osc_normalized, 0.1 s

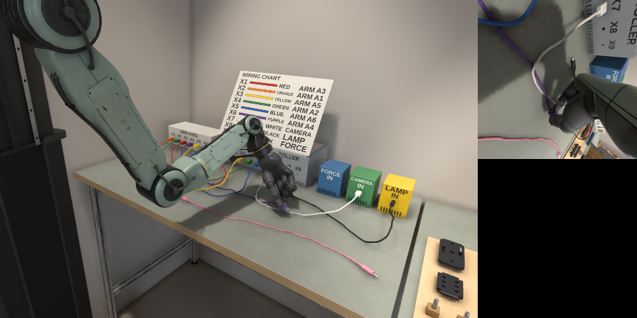R 444 401 37, 40 -68 -62, 49 73 -48, 1, tips 20 42 148, 22 70 150, 8 54 75, -13 52 68. Base. Camera 514 -430 493, -24 90 -36, 96 27 4

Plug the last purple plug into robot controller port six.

[0.038, -0.007, -0.010, -0.026, 0.019, 0.011, 1.00, 0.000, 0.000, 0.000, 0.000, 0.000, 0.000, 0.000, 0.000, 0.000, 0.000, 0.000, 0.000, 0.000, 0.000, 0.000]
